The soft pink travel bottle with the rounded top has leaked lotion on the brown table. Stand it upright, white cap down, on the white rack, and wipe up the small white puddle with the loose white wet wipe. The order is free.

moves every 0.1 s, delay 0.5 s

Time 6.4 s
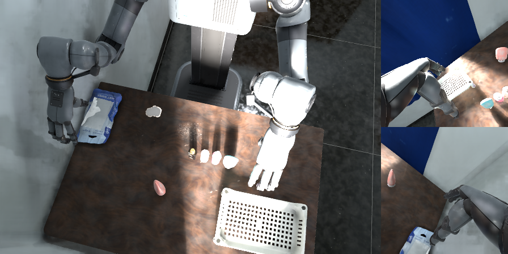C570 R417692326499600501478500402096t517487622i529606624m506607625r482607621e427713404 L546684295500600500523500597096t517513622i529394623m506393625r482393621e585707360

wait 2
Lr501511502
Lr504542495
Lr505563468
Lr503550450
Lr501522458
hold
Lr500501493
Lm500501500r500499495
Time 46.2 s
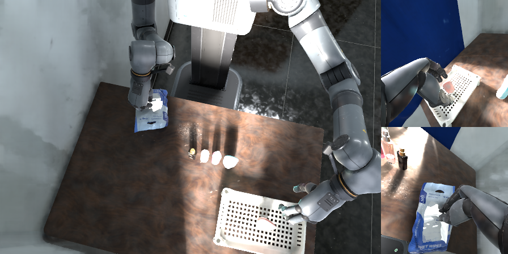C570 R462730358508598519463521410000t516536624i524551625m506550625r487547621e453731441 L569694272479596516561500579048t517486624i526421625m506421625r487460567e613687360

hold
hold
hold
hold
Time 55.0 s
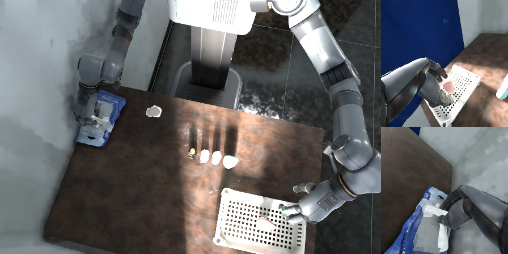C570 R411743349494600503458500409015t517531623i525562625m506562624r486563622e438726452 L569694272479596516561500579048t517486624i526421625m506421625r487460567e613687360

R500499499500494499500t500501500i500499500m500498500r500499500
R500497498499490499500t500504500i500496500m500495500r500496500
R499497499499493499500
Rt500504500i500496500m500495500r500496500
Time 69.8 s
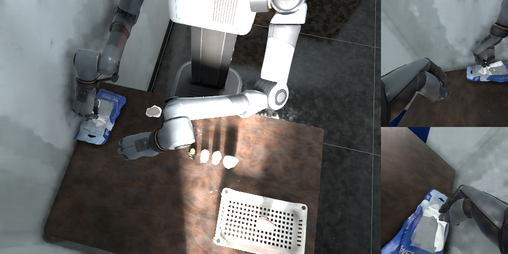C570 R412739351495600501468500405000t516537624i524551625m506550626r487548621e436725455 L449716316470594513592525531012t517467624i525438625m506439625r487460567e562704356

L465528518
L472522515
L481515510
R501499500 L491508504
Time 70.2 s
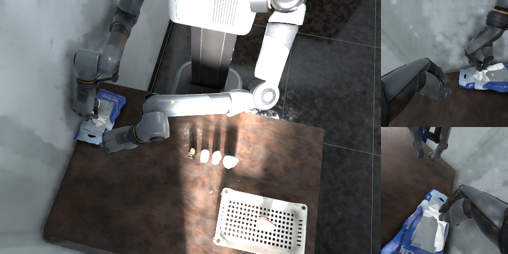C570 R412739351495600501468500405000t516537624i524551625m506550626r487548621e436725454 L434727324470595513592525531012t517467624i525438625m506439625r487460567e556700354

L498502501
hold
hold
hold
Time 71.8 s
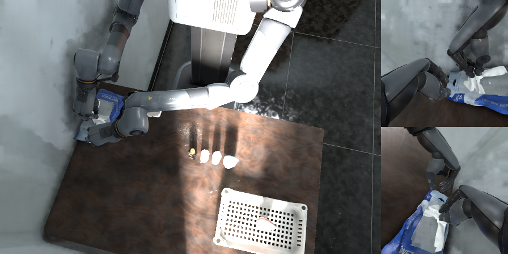C570 R412739351495600501468500405000t516537624i524551625m506550626r487548621e436725454 L419739332470594513592525531012t517467624i525438625m506439625r487460567e541700360

L498505501e498496498
L495511502e496492496
L494513502e495492496
L494513503e494492497
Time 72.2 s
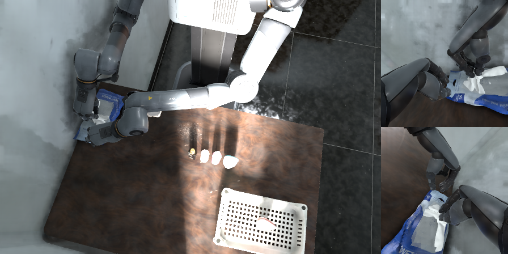C570 R412739351495600501468500405000t516537624i524551625m506550626r487548621e436725454 L419739332470594513592525531012t517467624i525438625m506439625r487460567e541700360

L494512503e493492498
L495511502e493493499
L497507501e496496499
Le499498500
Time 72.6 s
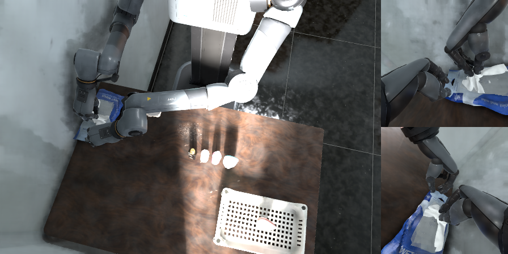C570 R412739351495600501468500405000t516537624i524551625m506550626r487548621e436725455 L417742332470594513592525531012t517467624i525438625m506439625r487460567e540698359

L500501500t500500499
hold
hold
hold
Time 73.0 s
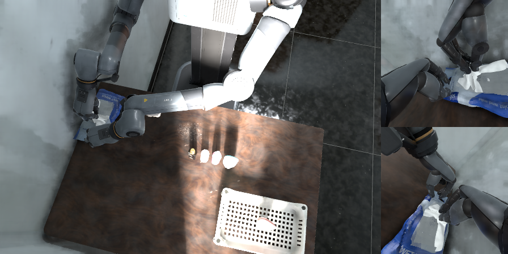C570 R412739351495600501468500405000t516537624i524551625m506550626r487548621e436725455 L415747333470594513592525531012t517467624i525438625m506439625r487460567e537695358

Lt499500500
hold
hold
hold
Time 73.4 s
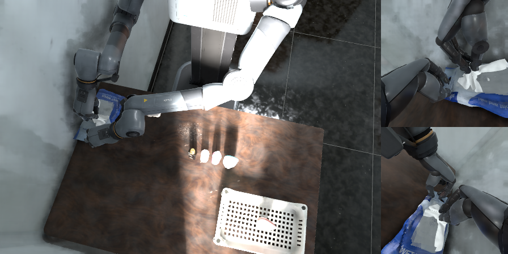C570 R412739351495600501468500405000t516537624i524551625m506550626r487548621e436725455 L415748333470594513592525531012t517468623i525438625m506439625r487460567e537694358

hold
L500502500t500499501
L500503500e500497498
hold
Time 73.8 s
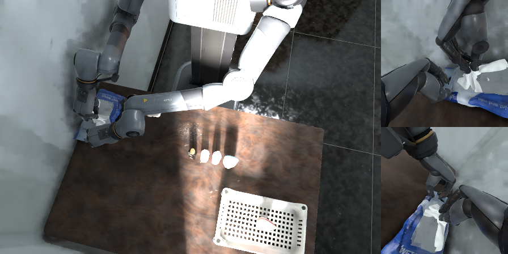C570 R412739351495600501468500405000t516537624i524551625m506550626r487548621e436725455 L415748333470594513592525531013t516468623i525438625m506439625r487460567e537694358

R500500500
Lt501501500
hold
hold
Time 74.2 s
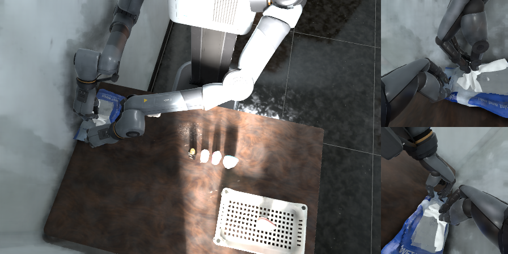C570 R412739351495600501468500405000t516537624i524551625m506550626r487548621e436725455 L415748333470594513592525531012t516467624i525438625m506439625r487460567e537694358

R501499505t502517494i499490496
R502499510t503521492i499488495m500492496
R503499512t503522492i499487495 Lt500501500
R503498512
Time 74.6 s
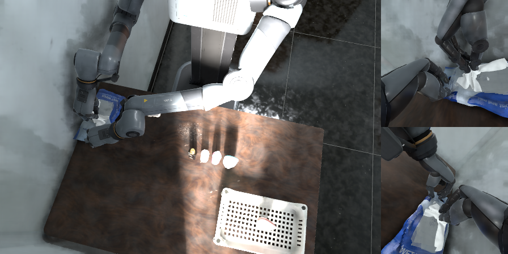C570 R412739351495600501468500405000t516537624i524551625m506550626r487548621e436725455 L415748333470594513592525531012t517467624i525438625m506439625r487460567e537693358

R503498513 L500501500
R503498512
R503498512499500501500 Lt499500500
R503497513498501502500
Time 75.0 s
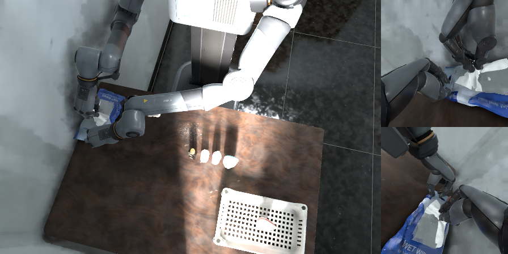C570 R412739353495600501468500405000t516538624i524551625m506550626r487548621e436725457 L415748333470594513592525531012t517467624i525438625m506439625r487460567e537693357

R504496513498501502500 Lt498500499
R504496512498501502500
R504496512498502501500
R503496511498502501500
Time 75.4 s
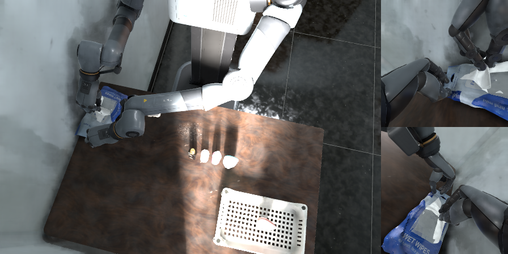C570 R414738359495600500468499405000t516538624i524551625m506550626r487548621e439724463 L415748333470594513592525531013t518468624i525439625m506439624r487460567e537694358

R502497507 Lt497499500
R501498503
Lt498500500i500501500
Lt500496499i500504499m500503499r500500499
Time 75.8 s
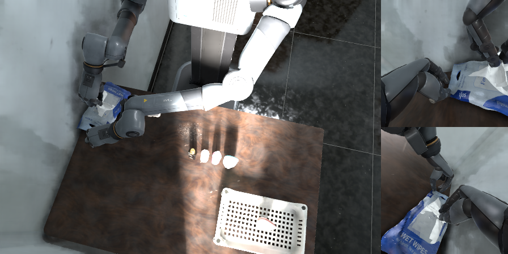C570 R415737364492600497466495406000t516538624i524551625m506550626r487548621e442723469 L415749334470594513592525531013t518468623i525439625m506439624r487460567e537694358

Lt500492498i500506499m500505499r500500497
Li500504499m500504499
Lt499496499r500500497
Lt498499500r500500497
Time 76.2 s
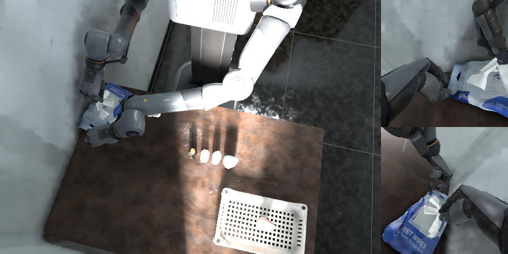C570 R416736366491600496465493407000t515538624i524551625m506550626r487548621e445722472 L415748334470594513592525531013t517468623i525439625m506439624r487460567e537694358

Lt498500500m500499500r500500497
L501496498t498501500i500499500r500499498
L503489495m500499501r500499500
L504482493t498504501i500495501m500496501r500500506
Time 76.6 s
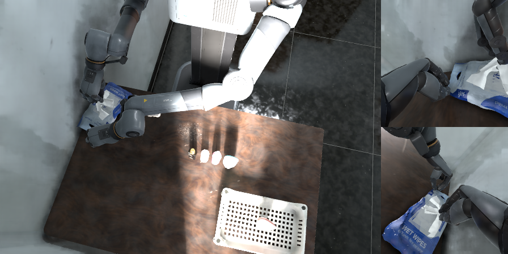C570 R416736366491600496465493407000t515538624i524551625m506550626r487548621e445722472 L415749333470594513592525531003t519463622i524444624m506443623r487460563e537694358

L505478492
R499499497 L506478491t497503501
R497498492501500501500 L505480492
R495498487 L504485493
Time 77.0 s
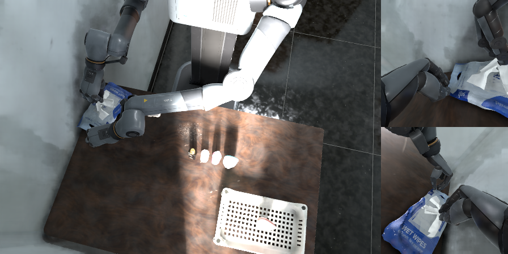C570 R416736366491600496465493407000t515538624i524551625m506550626r487548621e445722472 L415747333470594513592525531006t519465623i524443624m506442624r487459561e538693357

R494498485501500501500 Lt497499499
R493497484502500501500 Lt497498499
R494497484502500501500
R494498484501500502500 L500498500
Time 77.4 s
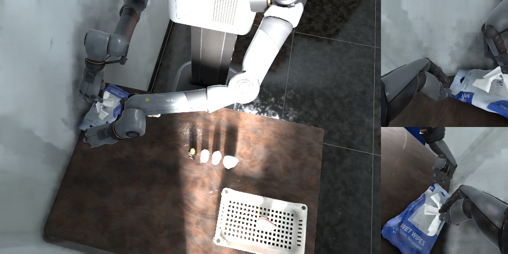C570 R415736365491600496465493407000t515538624i524551625m506550626r487548621e445722472 L417739330470594513592525531014t518470624i525439625m506439624r487460567e540691354

R494498484501500502500 Lt499499500
R495498487 Lt499499500
R497500490501500501500 Lt501499500
R499503496 L496501503499500498500
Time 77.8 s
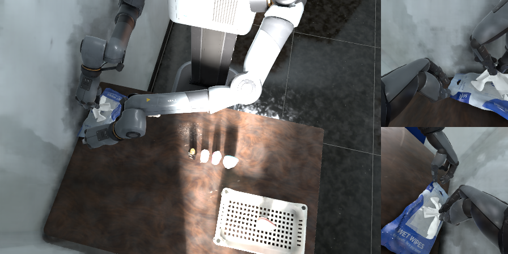C570 R413735358490599498465495406000t515538624i524551625m506550626r487548621e440724464 L418736329470594513592525531013t516468624i525439625m506439624r487460567e541690353

R501506504 L490502507499501494500t502500500
R503508509 L485503511498502491500e474482506
R503508510 L482503513498502490500e470476508
R503507508 L486501509498501493500e475481508
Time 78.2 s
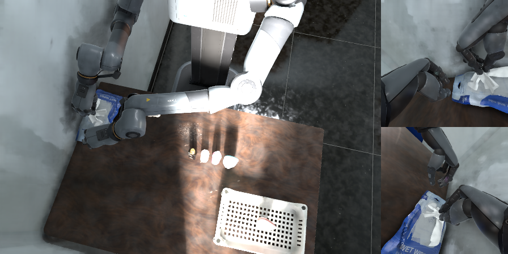C570 R410735352488599501465496406000t515538624i524551625m506550626r487548621e435725455 L418736329470594513592525531012t515467623i525439625m506439624r487460567e541689352

R502503504 L494500504499500497500
L500500500500500499500
hold
hold
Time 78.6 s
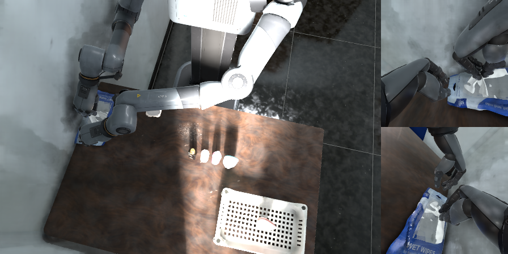C570 R411738354487599501465496406000t515538624i524551625m506550626r487548621e437725458 L413737332480597511594516529012t517467623i525439625m506439624r487460567e535685354

hold
hold
hold
hold
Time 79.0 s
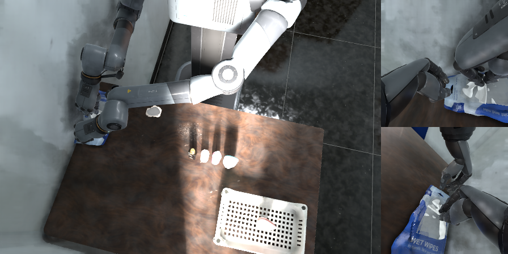C570 R411739355487599501465496406000t515538624i524551625m506550626r487548621e438724460 L411738333485598511595512528012t517467623i525439625m506439624r487460567e528680356

hold
hold
hold
hold
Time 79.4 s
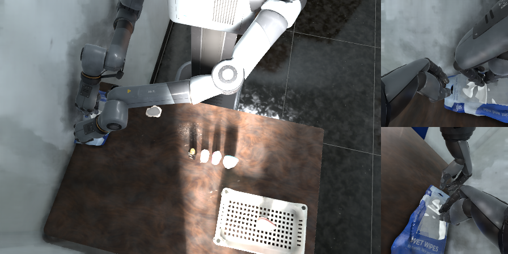C570 R411739355487599501465496406000t515538624i524551625m506550626r487548621e438724460 L411738333485598511595512528012t517467623i525439625m506439624r487460567e528680356

hold
hold
hold
hold
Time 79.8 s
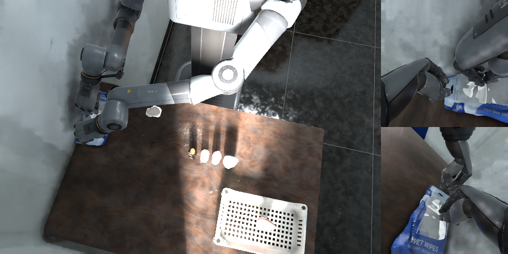C570 R411739355487599501465496406000t515538624i524551625m506550626r487548621e438724460 L411738333485598511595512528012t517467623i525439625m506439624r487460567e528680356

hold
L500506500e499498500
L499513500e496496502
L499516500e494496503
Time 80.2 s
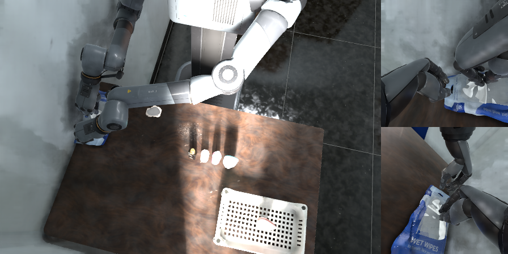C570 R411739355487599501465496406000t515538624i524551625m506550626r487548621e438724460 L411738333485598511595512528012t517467623i525439625m506439624r487460567e528680356

L499517500e494497505
L499514501e494499505
L500512501e495500505
L500510500e496501505
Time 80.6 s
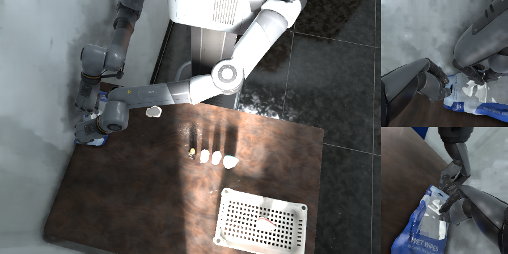C570 R411739355487599501465496406000t515538624i524551625m506550626r487548621e438725460 L411741333485598511595512528012t517467623i525439625m506439624r487460567e527680357

L500509500e496501504
L500506500e498500502
Lt499503501
hold
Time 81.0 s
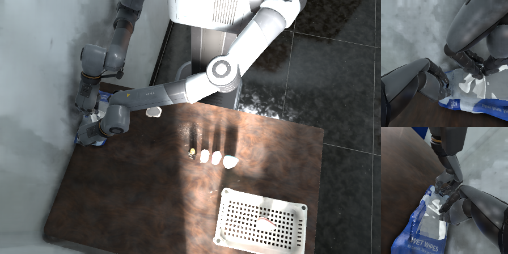C570 R411739355487599500465496406000t515538624i524551625m506550626r487548621e438724460 L411747333485598511595512528012t517467623i525439625m506439624r487460567e524679359

Lt499504501
hold
L501503500
L501505500t498505501
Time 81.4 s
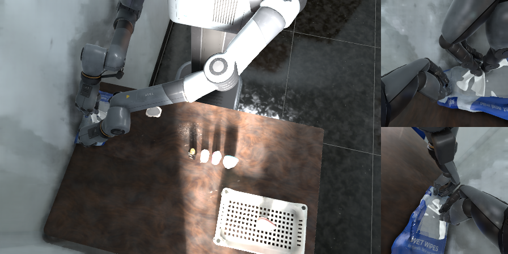C570 R411739355487599500465496406000t515538624i524551625m506550626r487548621e438725460 L410749333485598511595512528010t518465623i525439625m506439624r487460567e523679360

L501505499
hold
L500505500t498506501
Li500499500
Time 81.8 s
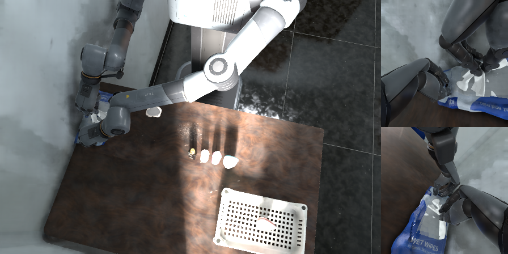C570 R411739355487599500465496406000t515538624i524551625m506550626r487548621e438725460 L410749333485598511595512528010t517466623i525439625m506439624r487460567e523679360

Lt498507501
Lt498507502
hold
Lt499507502m500499501
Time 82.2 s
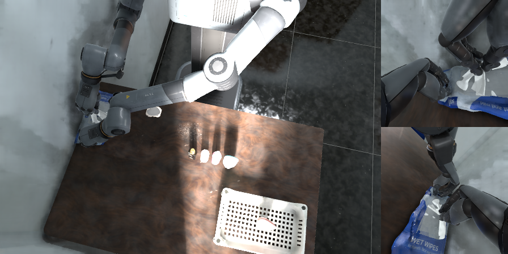C570 R411739356487599500465496406000t515538624i524551625m506550626r487548621e438725460 L410750333484598511595512528010t517466623i525439625m506439624r487460567e523679360

hold
Lt499508502
hold
Lt499508501i500500501
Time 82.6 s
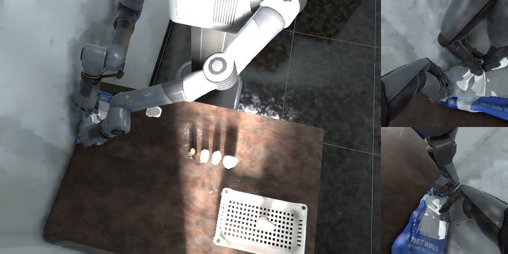C570 R411739355487599500465496406000t515538624i524551625m506550626r487548621e438725460 L410750333484598511595512528010t516466623i525439624m506439624r487460567e523679360

R500499502
R501498505
R502497508499500499500 Lt499508501
R503497509 L502504500
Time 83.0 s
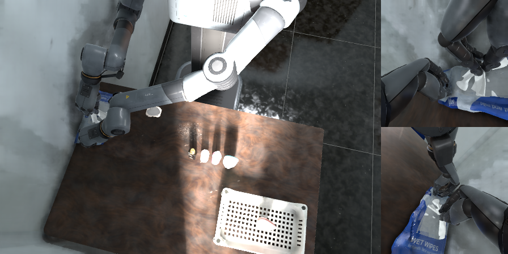C570 R411739355487599500465496406000t515538624i524551625m506550626r487548621e438725460 L410750333484598511595512528011t517466624i525439624m506439625r487460567e522679360

R504496510 Lt499508501
R504496510499500500500 Li500500499
R503496511499500499500
R503496511499500499500 Lt498505501
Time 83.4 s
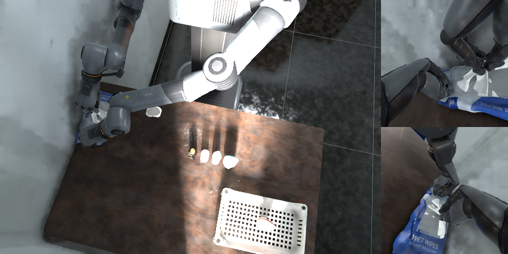C570 R412739357487599500465496406000t515538624i524551625m506550626r487548621e438724461 L410750333484598511595512528012t517467624i525439625m506439625r487460567e522679360

R503496510t504521492 Lt498504501
R503496510499501499500
R503497509 Lt498503501
R501498505500500500500
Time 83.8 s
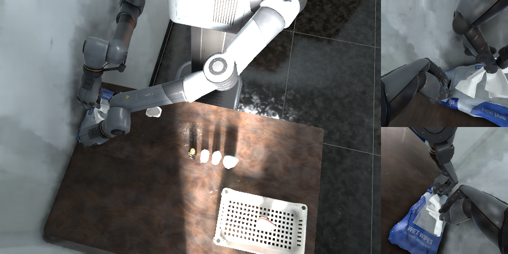C570 R413737361488599498466494406000t515539624i524551625m506551627r487548621e441724466 L410750333485598511595512528015t518470624i525439625m506439625r487460567e523679360

R500499501 Lt498502501
hold
hold
Lt497502500
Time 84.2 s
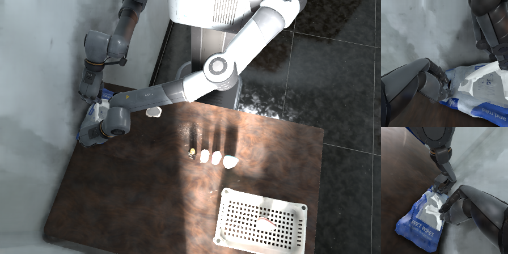C570 R415736365489599496465493407000t514540624i524551625m506548625r487548621e443723470 L410750333485598511595512528015t517470624i525439624m506439625r487460567e523679360

hold
Lt497502500
hold
Lm500500499
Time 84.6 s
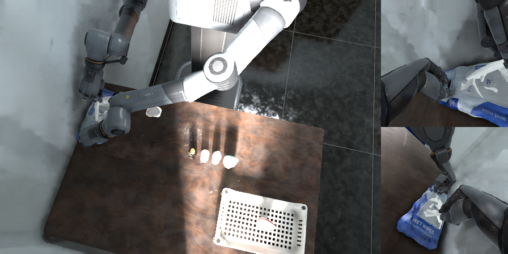C570 R415735366489599496465493406000t514540624i524551625m506548625r487548621e444722471 L410750333485598511595512528014t517469624i525439624m506439625r487460567e523679360

hold
Lt497502500
Lt497501500
hold
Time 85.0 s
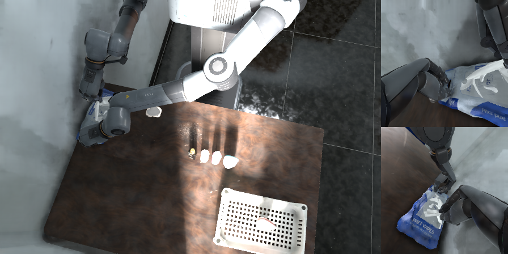C570 R415735366489599496465493406000t514540624i524551625m506548625r487548621e444722471 L410750333485598511595512528013t517468624i525439624m506439625r487460567e523679360

hold
R499495497
R498491495499500500500
R498489494
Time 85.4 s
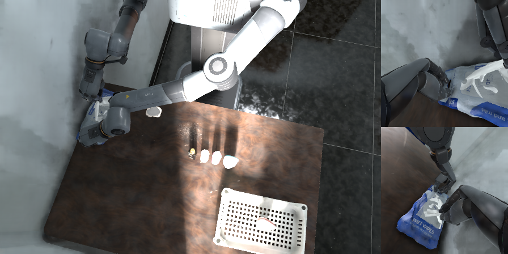C570 R415735366489599496465493406000t514540624i524551625m506548625r487548621e444722471 L410750333485598511595512528013t517468624i525439624m506439624r487460567e523679360

R498488494499500501500
R498488493498500501500
R497488493
R497487493499500500500
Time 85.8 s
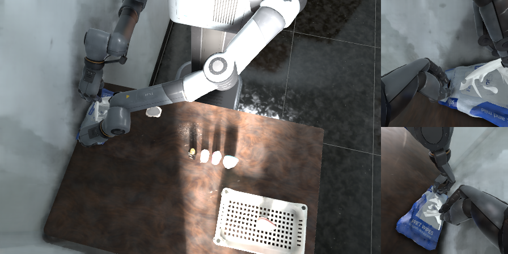C570 R415734365489599496465493406000t514540624i524551625m506548625r487548621e443722471 L410750333485598511595512528012t517468623i525439624m506439624r487460567e523679360

R497488493499500500500
R498487494498500501500
R498488494
R498492496
